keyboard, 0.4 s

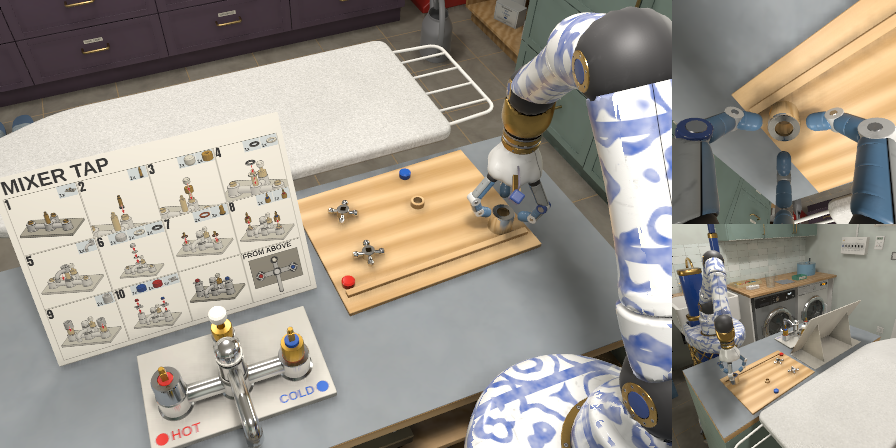R 276 799 771, 0 100 0, -76 0 65, 53, tips 0 -34 136, 30 18 136, -30 17 136. Base. Camera 853, -2 73 68, 100 3 0

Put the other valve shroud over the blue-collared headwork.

> f25 x1
